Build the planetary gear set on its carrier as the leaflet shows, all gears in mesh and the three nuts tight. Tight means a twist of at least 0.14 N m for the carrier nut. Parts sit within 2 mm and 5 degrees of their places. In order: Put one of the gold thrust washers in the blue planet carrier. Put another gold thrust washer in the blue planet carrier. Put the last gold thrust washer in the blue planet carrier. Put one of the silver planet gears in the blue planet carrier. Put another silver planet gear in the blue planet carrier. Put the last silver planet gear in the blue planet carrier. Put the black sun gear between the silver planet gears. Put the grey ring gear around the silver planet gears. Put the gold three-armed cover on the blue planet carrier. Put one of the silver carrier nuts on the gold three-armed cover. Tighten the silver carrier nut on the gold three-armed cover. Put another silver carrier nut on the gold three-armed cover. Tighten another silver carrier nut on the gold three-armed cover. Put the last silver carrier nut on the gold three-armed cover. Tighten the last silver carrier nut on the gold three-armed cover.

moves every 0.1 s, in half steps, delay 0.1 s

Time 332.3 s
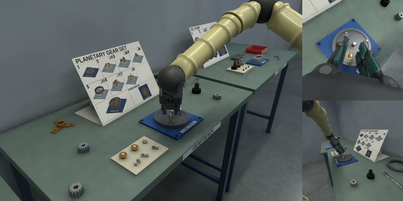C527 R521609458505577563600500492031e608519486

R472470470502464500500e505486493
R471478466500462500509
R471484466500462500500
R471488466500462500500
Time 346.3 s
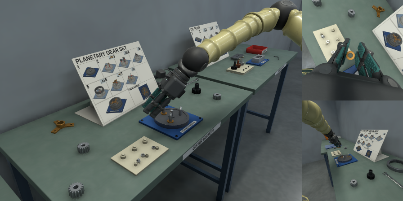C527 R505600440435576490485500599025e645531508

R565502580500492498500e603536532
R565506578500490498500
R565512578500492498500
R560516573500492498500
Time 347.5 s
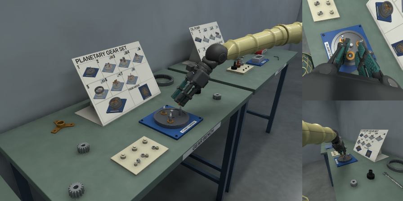C527 R531607470438576482474501597025e681546515

hold
R498498498
hold
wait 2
R500510498500500502500
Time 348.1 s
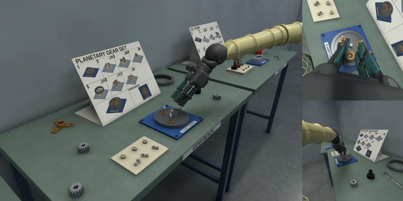C527 R531607470438576482474501597025e680546515

R500520498
R500524498
R500526498
R502526498
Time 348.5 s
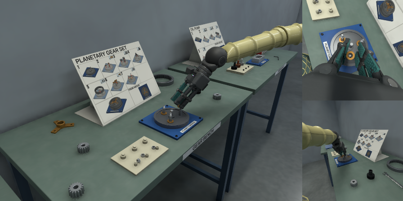C527 R531611470437576482474501596025e680548516

R502526500
R500526500
R500524498
R500520498e496514503
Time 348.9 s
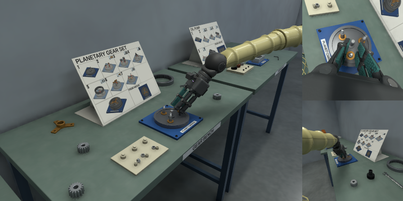C527 R531617470437576482474501597025e679550516

R500516498
R500510500
hold
hold
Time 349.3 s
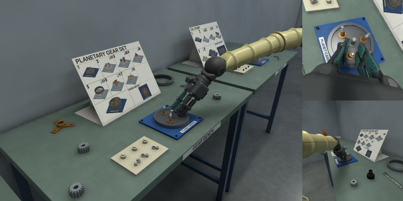C527 R531620470437576482474500596025e679551516

R500504500500500500514
R500504500500500500506
hold
hold
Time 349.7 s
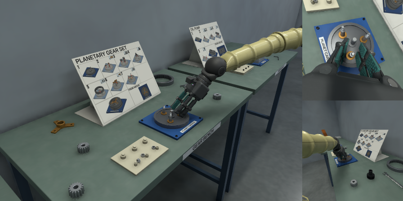C527 R531620469437575483474500596031e679551516

hold
hold
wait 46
R498486500
R498468500
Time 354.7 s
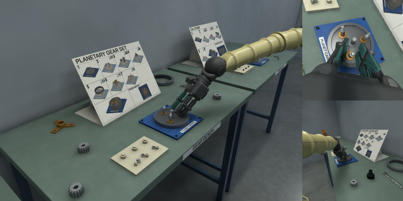C527 R531619470437576482474500596031e679551516

R500454500
R505448503500502500500
R519446518500512500500
R533450534502522498527
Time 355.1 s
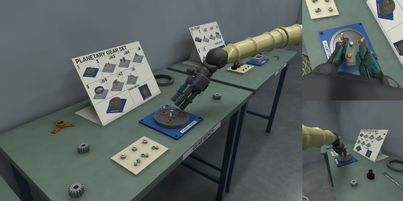C527 R532610471436576484476500597031e681548516

R545460546502528498500
R552470554500532498500
R556478555500534498500
R556482557500536498500
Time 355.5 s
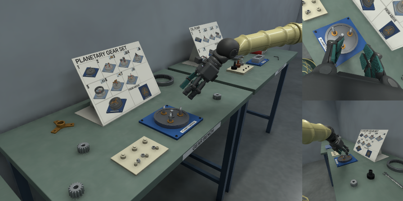C527 R544601483435576500501500600058e697547513

R556490555502536498500e554520493
R556494557502536498500
R556496557500536498500
R556500557500536498500
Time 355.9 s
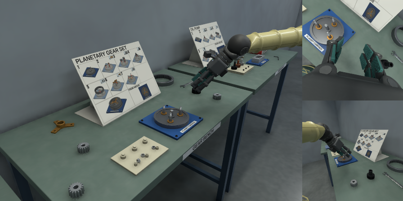C527 R557599495438577517527501596058e709552511

R554504557501536496500
R554504557501536496500
R556508557500538498500
R558514555500536498500
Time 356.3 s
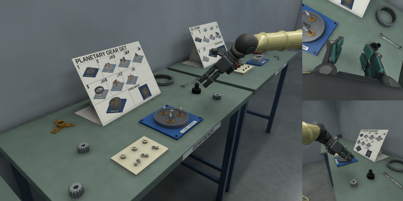C527 R569600508446578532552501585058e719556509

R558518555502536498500
R556524555502536498500
R551534552500534498500
R547542546500530498500
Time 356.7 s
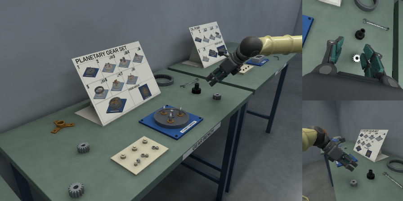C527 R580605518455578544570500571058e724561507

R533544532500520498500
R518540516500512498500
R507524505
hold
